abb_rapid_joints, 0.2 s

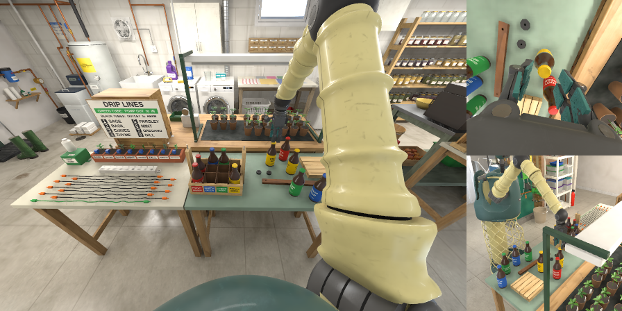R joints 139 21 -23 87 2 -48 86, 738 -617 1019, 0 0 -100, 88 -47 0, 50. Torso joints 655. Base. Camera 128 -39 1515, 70 -34 -62, -44 -90 0
MoveAbsJ [138.9,20.5,-23.3,86.8,1.5,-48.2,86.1], vmax, fine, tool0;
g_MoveTo 50.4;
Set_torso [654.8];
Set_base [0.0,0.0,0.0];

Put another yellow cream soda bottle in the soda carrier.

MoveAbsJ [138.3,20.6,-23.1,87.0,1.4,-47.4,86.3], vmax, fine, tool0;
